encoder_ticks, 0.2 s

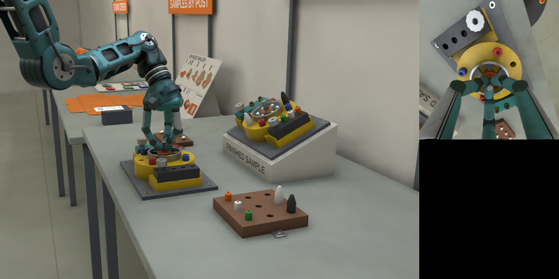R joints 7 14 88 -41 -101 -95, 443 -113 85, 0 0 -100, 18 98 0, 7, tips 0 -11 152, 11 6 152, -11 6 152. Torso joints 845. Base. Camera -462 -737 400, 84 46 -27, 48 -88 0
2122,2204,3050,1584,895,969,7,0,-11,152,11,6,152,-11,6,152,845,0,0,2048

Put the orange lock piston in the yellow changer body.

2121,2206,3044,1585,897,972,10,0,-12,152,12,8,152,-12,8,152,845,0,0,2048
